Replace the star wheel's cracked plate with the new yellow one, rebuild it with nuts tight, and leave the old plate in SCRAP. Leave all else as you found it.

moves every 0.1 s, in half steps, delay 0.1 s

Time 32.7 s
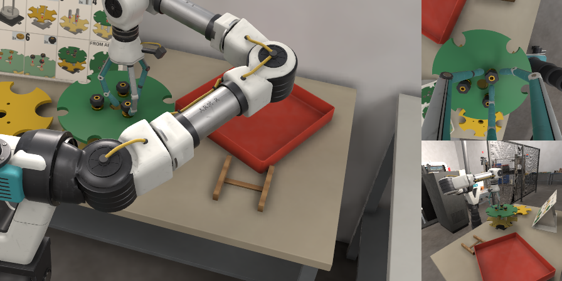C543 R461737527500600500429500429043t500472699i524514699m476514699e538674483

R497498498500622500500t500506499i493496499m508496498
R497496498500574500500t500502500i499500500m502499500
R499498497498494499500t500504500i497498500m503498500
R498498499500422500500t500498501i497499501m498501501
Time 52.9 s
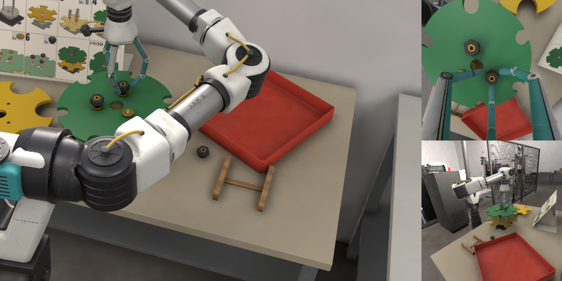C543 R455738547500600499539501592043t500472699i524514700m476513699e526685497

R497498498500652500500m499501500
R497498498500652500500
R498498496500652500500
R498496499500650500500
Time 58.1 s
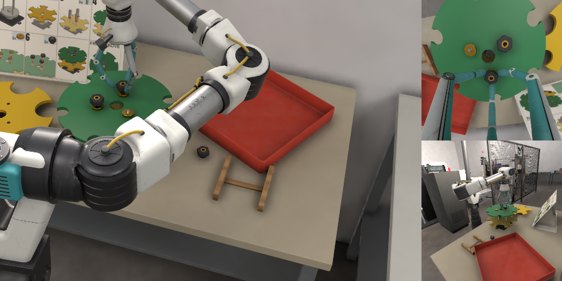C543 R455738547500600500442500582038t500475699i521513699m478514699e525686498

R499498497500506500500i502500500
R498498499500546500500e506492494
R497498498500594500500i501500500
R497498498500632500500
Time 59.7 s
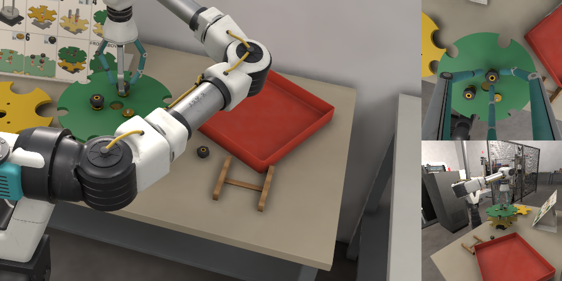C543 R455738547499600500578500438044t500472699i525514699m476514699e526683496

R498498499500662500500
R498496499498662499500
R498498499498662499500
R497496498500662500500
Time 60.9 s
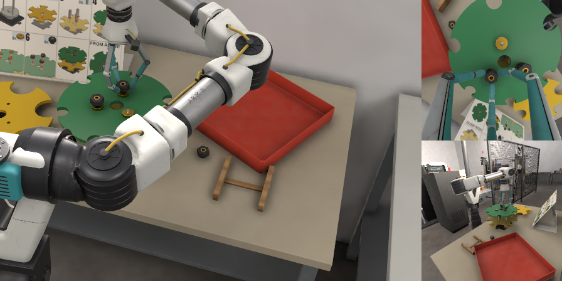C543 R455738547500600500400500507027t500479698i517509698m484511698e527677495

R498496496500430500500m521486492
R498496496500376500500t500517495
R497496498500352500500
R497498498500344500500e503510499
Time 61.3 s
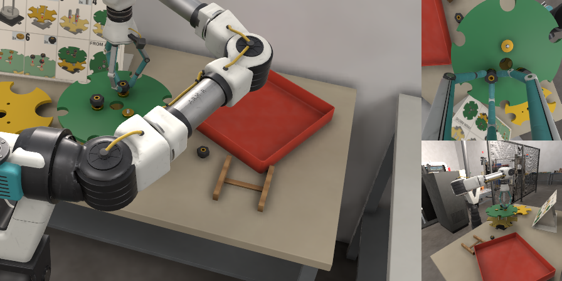C543 R456738547500600500405500468026t500480698i516510698m483510698e527678496

R497496498502340501500
R497496498502340501500
R497496498502338501500
R496498500500338500500
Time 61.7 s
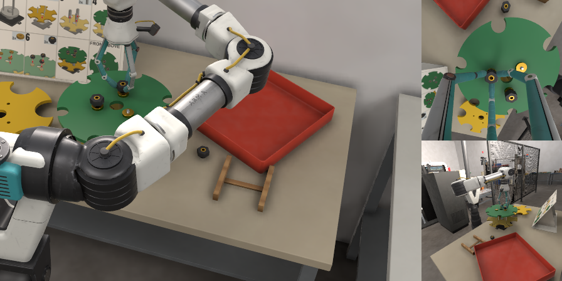C543 R456738547499600500464500407026t500480698i516510698m484510698e527680496

R496496500500338500500
R496496500502338501500e503510499
R497498498502338501500
R495498497502338501500
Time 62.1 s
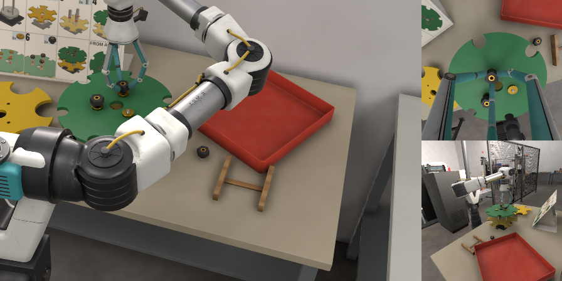C543 R456738547499600499551500414026t500481698i516510698m484510698e526682496

R495496497500340500500
R495496497500340500500
R495496497500338500500e504504498
R495496497502338501500t500516495i480486492m522487491
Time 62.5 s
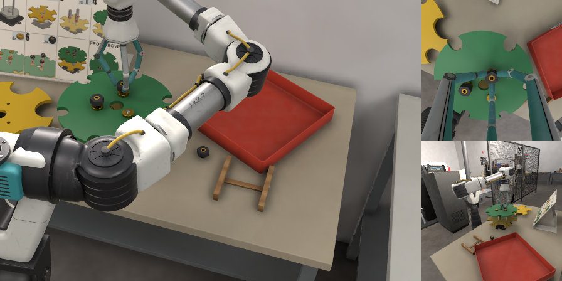C543 R456738547500600499599500486026t500481698i516511698m484510698e526683497

R495496497502338501500
R495498497500338500500
R495498497500338500500
R497496498500338500500
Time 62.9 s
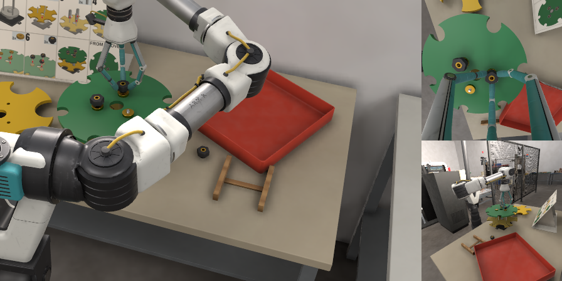C543 R456737547500600500573500569026t500481698i516510698m484511698e526684497

R497496498500340500500
R498498496500340500500
R498496496500344500500t500513496i484489494m518490493e505502496
R498496496500374500500t500505499i494496498m507496498
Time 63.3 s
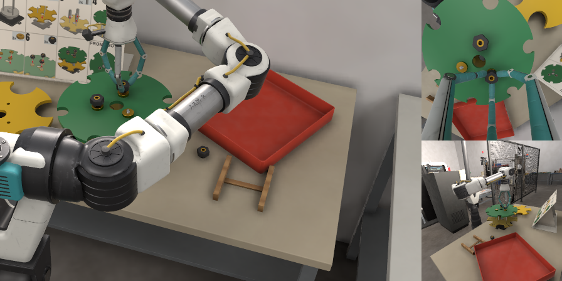C543 R456737547500600500492500600026t500481698i516510698m483510698e525685498

R497498498500414500500t500499500i501500500m499500500
R497498498500454500500t500499500i501500500m499500500
Rt500498500i502500500m499501500
R497498498500492500500t500498500i502501500
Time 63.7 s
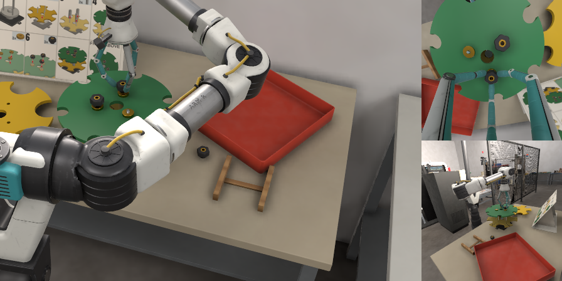C543 R455737547500600500448500585030t500479699i517511698m481511699e526685497

Rt500496500i504502500m497503500
Rt500495500i505502500m496503500
Ri505502501
R498498499500522500500t500498501m498501501
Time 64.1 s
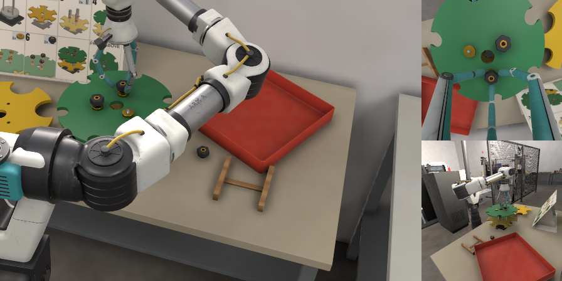C543 R455737547500600500446500584040t500474699i522513698m477514699e526685497

R498498499500570500500t500499501
R498498499500616500500
R498496499498644499500i501500500
R498496499498656499500
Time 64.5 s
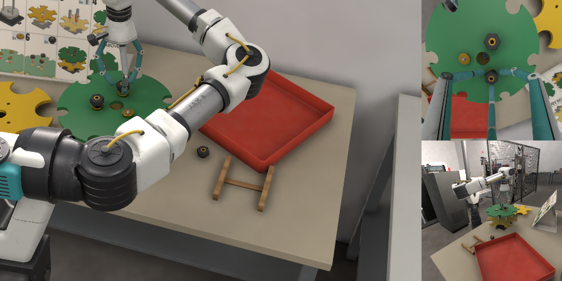C543 R455737547500600500483500598043t500472700i524514699m476514700e526685497

R498498499500658500500e506492494
R498498496501660498500
R498498496501662498500
R498498496500662500500
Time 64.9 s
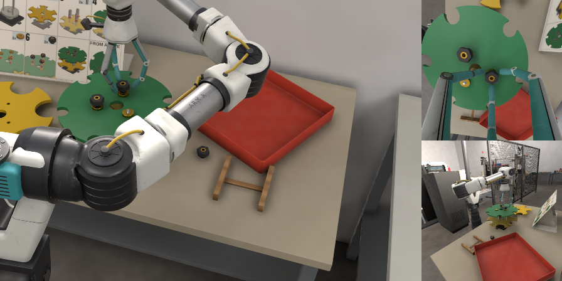C543 R456737547500600499565500576044t500472700i524514699m476514700e526684497

R498498499500662500500
R498498499500662500500
R497498498500662500500
R497498498500662500500e506492494
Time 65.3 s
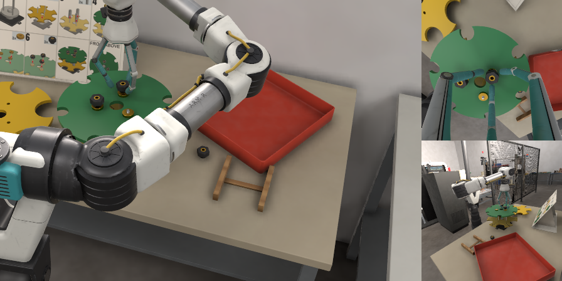C543 R456737547500600499600500496044t500472700i524514699m476514700e526683497

R498498496500660500500
R499496497500660500500
R498496499498662499500
R498498499498662499500
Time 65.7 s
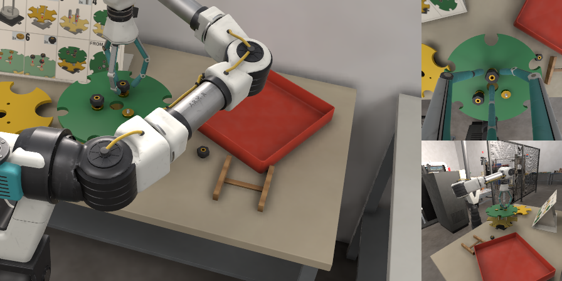C543 R456737547499600500560500420044t500472700i524514699m476514700e527682496

R497498498498662499500e502490497
R497498498501662498500
R497498498501662498500
R497498498500662500500
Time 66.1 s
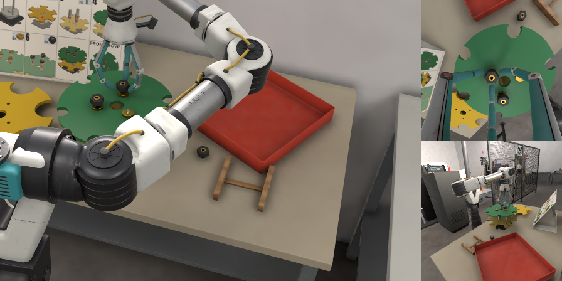C543 R456737547500600500474500403044t500472700i524514699m476514700e527681496

R497498498500660500500
R498498499500660500500t500505500i496498500m505497500e503488495
R497496498500662500500t500511500i491495500m509494500
R497496498500646500500t500504499i495497499m505496499
